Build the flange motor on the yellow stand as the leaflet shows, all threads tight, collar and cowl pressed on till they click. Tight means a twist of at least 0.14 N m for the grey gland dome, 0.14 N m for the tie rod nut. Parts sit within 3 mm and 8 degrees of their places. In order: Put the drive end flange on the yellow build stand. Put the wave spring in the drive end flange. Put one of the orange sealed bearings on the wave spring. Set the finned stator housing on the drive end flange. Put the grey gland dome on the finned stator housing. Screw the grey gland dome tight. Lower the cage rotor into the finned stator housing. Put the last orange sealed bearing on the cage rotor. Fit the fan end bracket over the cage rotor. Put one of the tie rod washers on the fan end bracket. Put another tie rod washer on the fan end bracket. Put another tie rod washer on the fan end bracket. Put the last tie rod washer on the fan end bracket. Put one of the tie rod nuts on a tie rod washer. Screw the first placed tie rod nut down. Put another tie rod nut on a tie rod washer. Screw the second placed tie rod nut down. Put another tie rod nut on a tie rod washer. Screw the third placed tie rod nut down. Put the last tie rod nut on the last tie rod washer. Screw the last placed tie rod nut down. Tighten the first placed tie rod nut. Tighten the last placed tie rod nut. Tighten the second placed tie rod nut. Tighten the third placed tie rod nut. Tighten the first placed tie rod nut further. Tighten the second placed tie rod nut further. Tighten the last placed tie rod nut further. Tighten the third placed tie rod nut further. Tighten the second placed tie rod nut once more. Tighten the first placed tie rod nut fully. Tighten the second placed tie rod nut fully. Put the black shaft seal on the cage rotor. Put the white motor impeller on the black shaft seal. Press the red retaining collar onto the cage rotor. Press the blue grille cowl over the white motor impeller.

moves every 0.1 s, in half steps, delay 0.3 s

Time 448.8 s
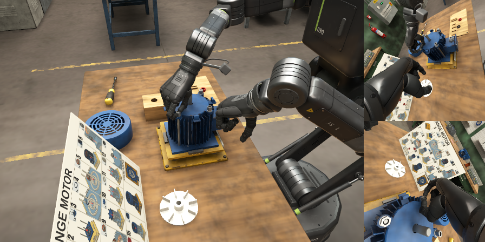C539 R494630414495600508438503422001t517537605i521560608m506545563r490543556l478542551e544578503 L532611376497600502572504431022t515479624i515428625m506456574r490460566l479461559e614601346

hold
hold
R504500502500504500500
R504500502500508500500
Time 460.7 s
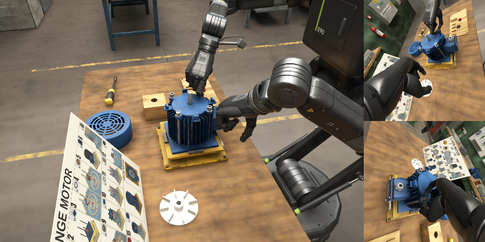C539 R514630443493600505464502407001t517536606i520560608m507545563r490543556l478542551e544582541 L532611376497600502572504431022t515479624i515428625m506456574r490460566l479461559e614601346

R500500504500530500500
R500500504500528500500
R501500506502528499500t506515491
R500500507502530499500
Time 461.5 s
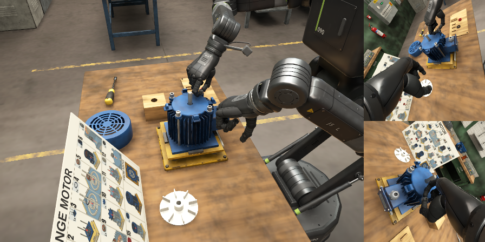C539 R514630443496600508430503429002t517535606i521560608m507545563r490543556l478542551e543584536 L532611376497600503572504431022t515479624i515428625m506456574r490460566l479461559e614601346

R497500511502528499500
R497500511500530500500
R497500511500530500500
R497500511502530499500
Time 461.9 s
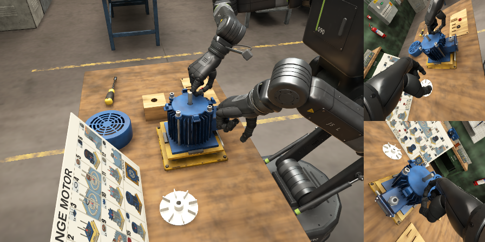C539 R514630443498600509417503444001t519536606i521560608m507545563r490543556l478542551e543583532 L532611376497600502572504431022t515479624i515428625m506456574r490460566l479461559e614601346

R496500514502530499500
R496500514500530500500t504514492
R496500514500530500500
R497500515502530499500t501513492
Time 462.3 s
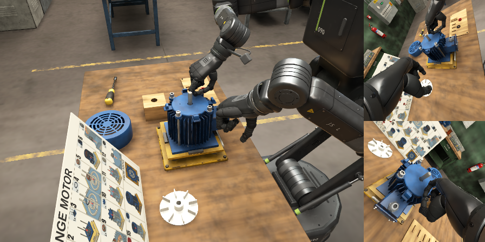C539 R515630442500600509408503461000t518537606i521559608m507545563r490543556l478542551e543584527 L532611376497600502572504431022t515479624i515428625m506456574r490460566l479461559e614601346

R497500515502530499500
R497500515503530501500e499498475
R498500517501530502500e499496475
R498500517500530500500
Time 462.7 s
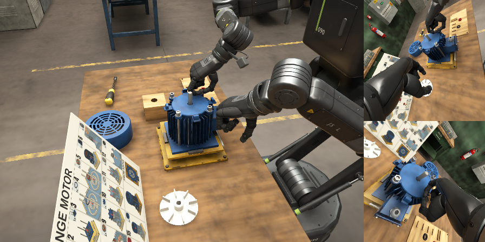C539 R515630442501600509402503480000t518537606i521559607m507545563r490543556l478542551e543585522 L532611376497600503572504431022t515479624i515428625m506456574r490460566l479461559e614601346

R498500517502532499500
R499500519502532499500
R499500519502530499500e500492477
R500500521500528500500e498480480
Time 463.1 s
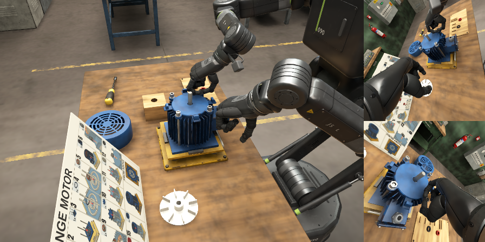C539 R515630442502600508400503497000t516537606i521558607m507545563r490543556l478542551e543585518 L532611376497600503572504431022t515479624i515428625m506456574r490460566l479461559e614601346

R500498521500520500500t501512493i500490495e498482489
hold
hold
Rt501513493i501491495
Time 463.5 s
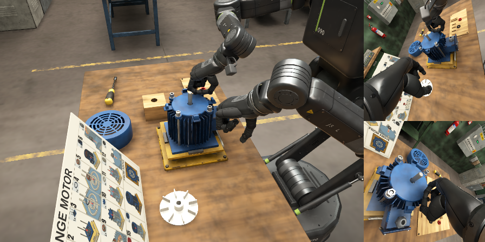C539 R515630442504600508401503516000t519540604i521552604m507545563r490543556l478542551e543583513 L532611376497600503572504431022t515479624i515428625m506456574r490460566l479461559e614601346

R500498521
R500496516t500507496i500495497m500500502r500499502l500499501
R500492512t500496500i499506501m500499506r500498507l501499503
R500490512t499489502i498513502m500499509r500498506l501498507
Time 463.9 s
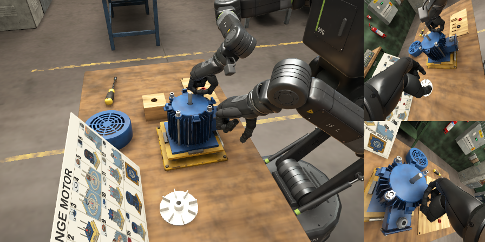C539 R515630442504600508401503517000t518541604i520552605m507545563r490543556l478542551e543582512 L532611376497600503572504431022t515479624i515428625m506456574r490460566l479461559e614601346

R500486512t499488502i498514503l500499505e496482498
R501488513t499491502i497515504m500500505r500500502e496476500
R498490513t500496501i498512504r500500502l500500502e497478502
R500494504i499504501m500500502r500500502e499488498
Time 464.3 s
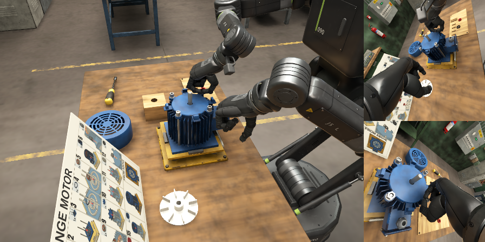C539 R514629442504600508402503517000t518535605i519556605m507543570r490541562l479540556e543582512 L532611377497600502572504430022t515479624i515428625m506456574r490460566l479461559e614601346

Ri500498500r500500502
Rr500500502l500500501
hold
Ri500498500
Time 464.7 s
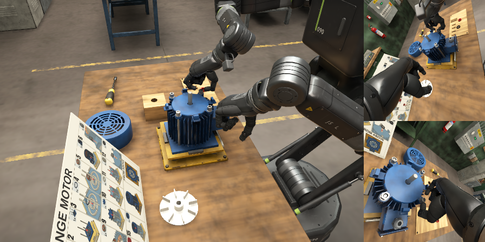C539 R514628443505600508402503518012t517529607i517568608m507543574r490540564l478539558e542578512 L532611377497600502572504430022t515479624i515428625m506456574r490460566l479461559e614601346

hold
hold
hold
R503498501500490500500
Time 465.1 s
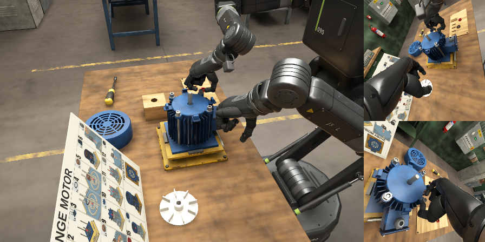C539 R514628443505600508402503518011t518529607i517565608m507543574r490540566l478539559e542578512 L532611376497600502572504431022t515479624i515428625m506456574r490460566l479461559e614601346

R503498501500480500500
R502498503500476500500
R501498502500474500500
R501498502500474500500
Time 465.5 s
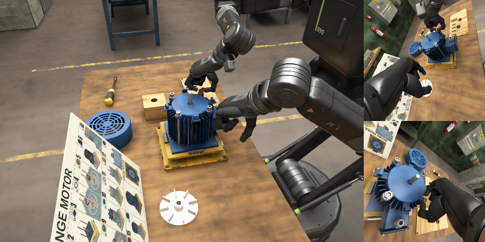C539 R514628443504600508401503514010t518529607i517565608m507543574r490540566l478539559e542578512 L532611376497600502572504431022t515479624i515428625m506456574r490460566l479461559e614601346

R501498502500474500500
R502498503500472500500
R502496503500474500500
R502496503500474500500
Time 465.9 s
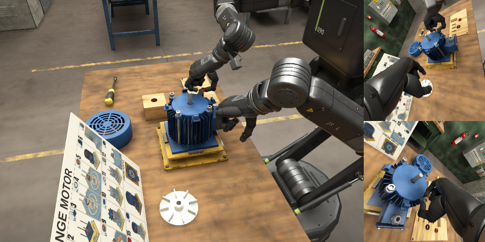C539 R514628442503600509400503495010t518529607i517565608m507543574r490540566l478539559e542577516 L532611376497600502572504431022t515479624i515428625m506456574r490460566l479461559e614601346

R502498503498474501500
R502498503498472501500e499492526
R502498503500472500500
R501496502500474500500
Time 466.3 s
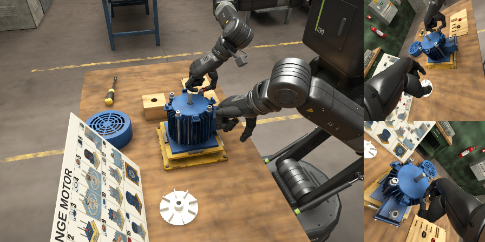C539 R514628442501600510403503474010t518529607i517565608m507543574r490540566l478539559e541577523 L532611376497600502572504431022t515479624i515428625m506456574r490460566l479461559e614601346

R502498503500474500500
R502498503500474500500
R502498503499474498500
R504498502497474499500
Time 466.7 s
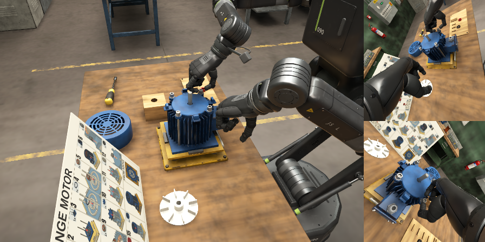C539 R514628442498599510410503456010t518529607i517565608m507543574r490540566l478539559e541576528 L532611376497600502572504431022t515479624i515428625m506456574r490460566l479461559e614601346

R502500503498474501500
R502500503500474500500
R500498504500474500500
R499498503500474500500
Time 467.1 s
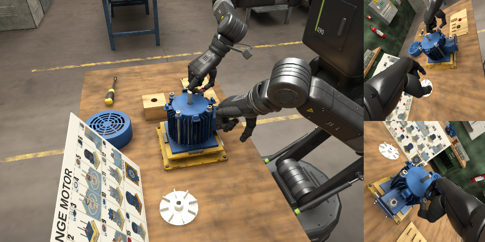C539 R514628443497600509418503442010t518529607i517565608m507543574r490540566l478539559e542576531 L532611376497600502572504431022t515479624i515428625m506456574r490460566l479461559e614601346

R502498503500474500500
R502498503500474500500e502492515
R501498502498474501500
R499498503498472501500
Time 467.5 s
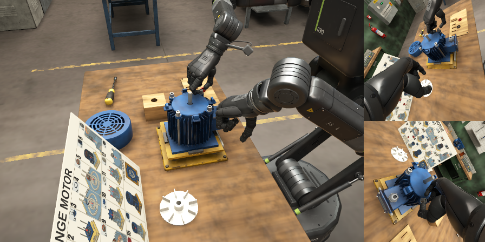C539 R514628443495599509433504426010t518529607i517565608m507543574r490540566l478539559e542576536 L532611376497600502572504431022t515479624i515428625m506456574r490460566l479461559e614601346

R500500504500472500500
R502498503500474500500
R502498503500474500500
R502498503500474500500
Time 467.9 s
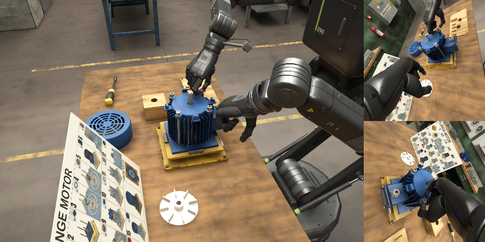C539 R514628443493599508448503414010t518529607i517565608m507543574r490540566l478539559e543576539 L532611376497600502572504431022t515479624i515428625m506456574r490460566l479461559e614601346

R500498504499474498500
R501498502499474498500
R501498502498474501500
R501498502498474501500
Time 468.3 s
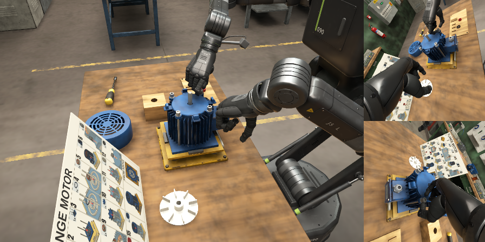C539 R514628443492599507465503406010t518529607i517565608m507543574r490540566l478539559e543576541 L532611376497600502572504431022t515479624i515428625m506456574r490460566l479461559e614601346

R502498503500474500500
R502498503500476500500
R504496502500478500500
R502496503500486500500
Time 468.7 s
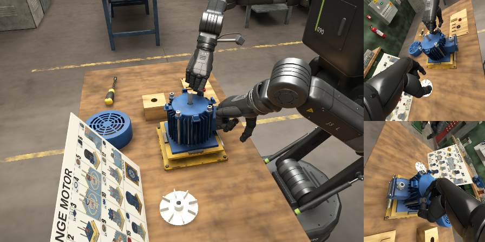C539 R514628443491599505483503402010t518529607i517565608m507543574r490540566l478539559e543576542 L532611376497600502572504431022t515479624i515428625m506456574r490460566l479461559e614601346

hold
hold
hold
R501506502500502500500e499496498
